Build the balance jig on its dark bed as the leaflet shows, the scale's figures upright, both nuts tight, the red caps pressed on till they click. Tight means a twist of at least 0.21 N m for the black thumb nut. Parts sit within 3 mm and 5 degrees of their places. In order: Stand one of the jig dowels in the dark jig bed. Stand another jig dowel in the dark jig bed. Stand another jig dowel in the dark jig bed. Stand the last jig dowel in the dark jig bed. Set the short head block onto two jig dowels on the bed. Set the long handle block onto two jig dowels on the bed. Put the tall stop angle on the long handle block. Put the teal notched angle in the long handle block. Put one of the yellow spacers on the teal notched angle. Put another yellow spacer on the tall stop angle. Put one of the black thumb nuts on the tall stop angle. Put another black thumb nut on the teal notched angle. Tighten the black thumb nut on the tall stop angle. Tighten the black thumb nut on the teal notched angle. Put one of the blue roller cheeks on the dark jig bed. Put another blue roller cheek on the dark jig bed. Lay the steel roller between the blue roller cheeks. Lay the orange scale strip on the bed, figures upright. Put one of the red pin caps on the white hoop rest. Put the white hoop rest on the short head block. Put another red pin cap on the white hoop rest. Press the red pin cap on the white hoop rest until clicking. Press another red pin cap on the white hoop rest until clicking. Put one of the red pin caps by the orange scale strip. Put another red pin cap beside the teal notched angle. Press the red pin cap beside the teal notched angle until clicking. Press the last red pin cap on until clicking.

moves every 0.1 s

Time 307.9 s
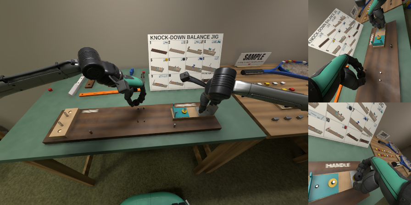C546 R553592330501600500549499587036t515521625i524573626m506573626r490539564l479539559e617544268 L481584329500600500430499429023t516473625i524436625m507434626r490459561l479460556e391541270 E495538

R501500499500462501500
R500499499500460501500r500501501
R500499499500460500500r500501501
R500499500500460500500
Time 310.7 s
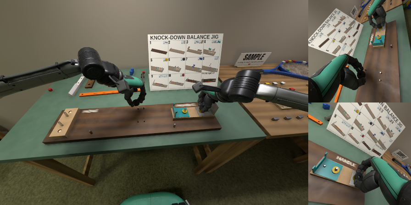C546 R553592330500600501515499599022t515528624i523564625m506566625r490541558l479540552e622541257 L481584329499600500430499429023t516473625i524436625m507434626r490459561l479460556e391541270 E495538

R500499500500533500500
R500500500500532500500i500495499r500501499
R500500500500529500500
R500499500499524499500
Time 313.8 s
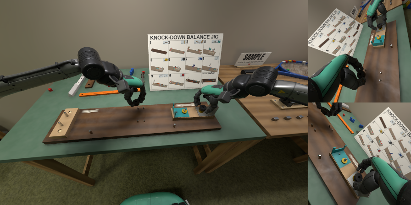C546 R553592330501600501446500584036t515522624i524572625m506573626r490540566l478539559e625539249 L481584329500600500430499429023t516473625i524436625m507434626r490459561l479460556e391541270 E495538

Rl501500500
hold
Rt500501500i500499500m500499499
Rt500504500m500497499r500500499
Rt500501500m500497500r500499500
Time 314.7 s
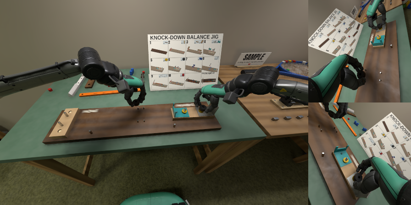C546 R553592330500600501442499582029t515523624i524568625m506566625r490540566l479539559e625539249 L481584329499600500430499429023t516473625i524436625m507434626r490459561l479460556e391541270 E495538

Rt500503500i499500500m500500499
Rt501511498i499497499m500498498r500501498l500500499
Rt500504500i500499500m500499500r499500500l500500501
Rt500504499r500499500l499500500
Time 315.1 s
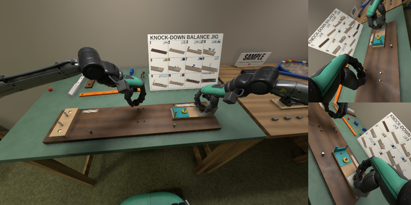C546 R553592330500600501442499582025t515526624i523565625m506566625r490540566l479539559e625539249 L481584329499600500430499429023t516473625i524436625m507434626r490459561l479460556e391541270 E495538

Rt501509498i500496500m500495499r500500498l500500498
Rt501517495i499493498m500491497
Rt501517495i499493498r500500497
R500500500500501500500t501519495i499493498m499490496r500500497l501501497
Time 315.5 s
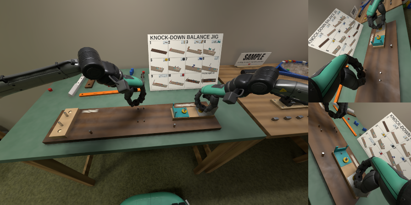C546 R553592330500600501442499582022t515527624i523563625m506565625r490540563l479539557e625539249 L481584329499600500430499429023t516473625i524436625m507434626r490459561l479460556e391541270 E495538

R500499500500509500500t501518495
R500499500500518500500r500500497
R500500500500526500500t501517495r500500497l500500498
R500500500499531500500t501516496m500490497l500500498
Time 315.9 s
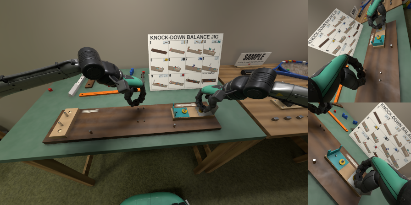C546 R553592330500600501462499593021t515528624i523563625m506565625r490540560l479540554e625539250 L481584329499600500430499429023t516473625i524436625m507434626r490459561l479460556e391541270 E495538

R500499500500533500500t501514496i499495498m500491497r500501497l500500498
R500499500500533500500i499495499l500501498e493503520
R500500500500533500500t501513497
R500499500500533500500t501512497i500496499r500501499
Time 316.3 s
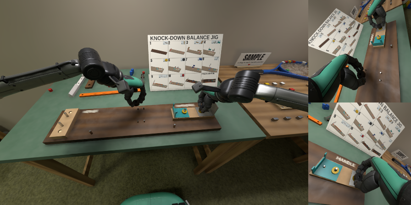C545 R553593330500600501516499599022t515527624i523563625m506565625r490541557l479541552e622541257 L481585329499600500430499429023t516473625i524436625m507434626r490459561l479460556e391541270 E495538

R500500500500532500500m500492497l500501499
R500500500499532500500t501511497i500497499r500501499
R500500500499529500500t501510497m500493497r499501499
R500500499499523499500t501510498r499501499
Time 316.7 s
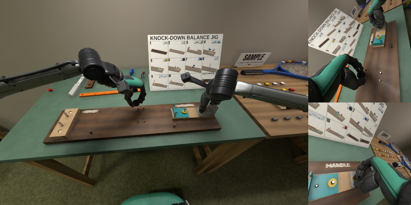C545 R553593330500600501556499583022t515527624i524563625m506565625r490542556l478542551e616545268 L481585329499600500430499429023t516473625i524436625m507434626r490459561l479460556e391541270 E495538

R500500499499514499500
Rt501512497m500492497
R499499499500501500500r500501500
Rt501511497
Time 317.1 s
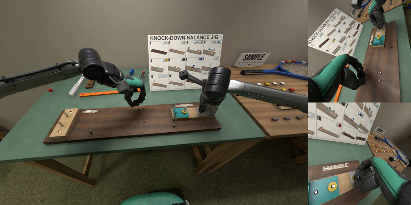C545 R553593330500600501563499578022t515527624i524563625m506565625r490543556l478542551e614546272 L481585329499600500430499429023t516473625i524436625m507434626r490459561l479460556e391541270 E495538

hold
hold
R500500499
Rt500505499i500498500m500496499
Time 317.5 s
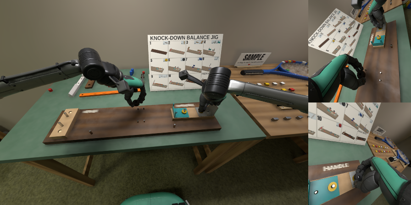C545 R553593330500600501563499578022t515527624i524563625m506565625r490543556l478542551e614546272 L481585329499600500430499429023t516473625i524436625m507434626r490459561l479460556e391541270 E495538

Rt499500500i500500501m500499500
Rt500499500i500501500m500501500
Rt500498500i500502500m500501500
Rt500498500i500502499m500502500
Rt500497500i500503500m500503500
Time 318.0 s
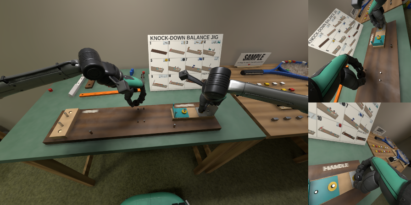C545 R553593330500600500563499578026t515525624i524565625m507567625r490543556l478542551e614546272 L481585329500600500430499429023t516473625i524436625m507434626r490459561l479460556e391541270 E495538

Rt500496500i500506500m500506500r500498503l500499503
Rt500497500i500506500m500504500r500499503
Rr500498507l501498506
Rl500499503
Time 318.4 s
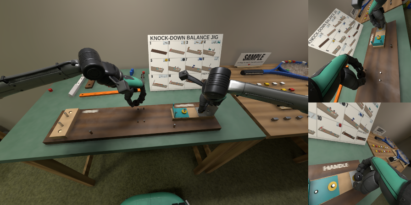C545 R553593330500600500563499578035t515522624i524571625m507572625r490542560l478541554e614546272 L481585329500600500430499429023t516473625i524436625m507434626r490459561l479460556e391541270 E495538

R500499500500494500500r500500504l500500503
R500499500500483500500r500500502l500500502
R500499500500472500500r500500502
R500500499500465500500
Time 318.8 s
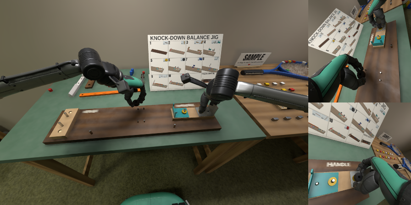C545 R553593330501600500544500590036t515521624i524572625m507572625r490541564l478540558e618544267 L481585329500600500430499429023t516473625i524436625m507434626r490459561l479460556e391541270 E495538

R500500499500461500500l500500501
R500500500500459501500r500499501
R500499500500459501500
R500499500501460501500l501499501
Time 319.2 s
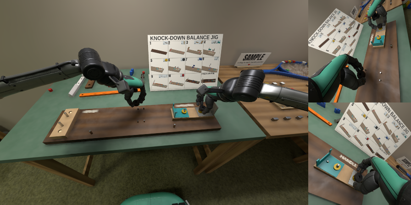C545 R553593330501600500487501599036t515521624i524572625m507572625r490540566l478540559e624540254 L481585329500600500430499429023t516473625i524436625m507434626r490459561l479460556e391541270 E495538

R500499500501463501500
R500499500500467501500
R500499500500476501500
hold
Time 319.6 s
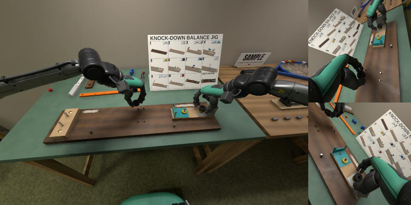C545 R553593330500600500444500583036t515521624i524572625m507572625r490540566l479539559e625539249 L481585329500600500430499429023t516473625i524436625m507434626r490459561l479460556e391541270 E495538

hold
R500500500500500500500
Rt500502500m500499500
Rt500507499i499498500m500497499r500501498l500500499
Rt500502500i499500500m500499500r500501500l500501500
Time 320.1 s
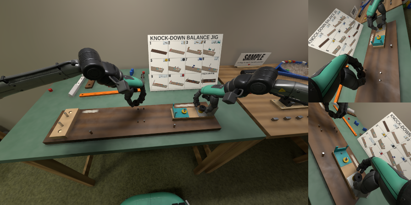C545 R553593330500600500442500582033t515523624i524572625m507571625r490540566l479539559e625539249 L481585329499600500430499429023t516473625i524436625m507434626r490459561l479460556e391541270 E495538

Rt500507499i499497500m500496499r500500499l500500499
Rt501513497i500494499m500494498r500500497l500500497
Rt502518495i500491498m499492497r500500497l501500497
Rt502515496r500500497
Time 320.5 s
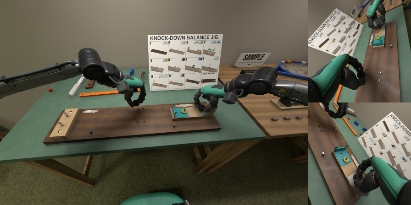C545 R553593330500600500442500582023t515529623i523566624m506568624r490540563l479539557e625539249 L481585329499600500430499429023t516473625i524436625m507434626r490459561l479460556e391541270 E495538

Rt501512497m499492498r500500497l501501498
R500499500500501500500t501508498i499497500m500494499l500500498
R500499500500509500500r500500497l500500498
R500499500500519500500t501510498m500494499r500501497l500500498
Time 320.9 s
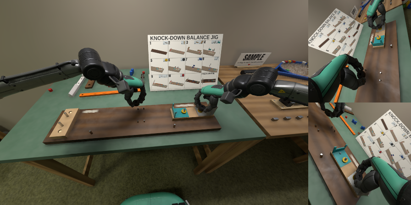C545 R553593330500600500449500586023t515529623i523566625m506567625r490540560l479540554e625539249 L481585329499600500430499429023t516473625i524436625m507434626r490459561l479460556e391541270 E495538

R500500500500526500500i500496499m500493498l500501498
R500500500500530500500
R500500501500532500500t500511497i500495499m500492498r500501498l500501498
R500500501500533500500t500512497e493504520
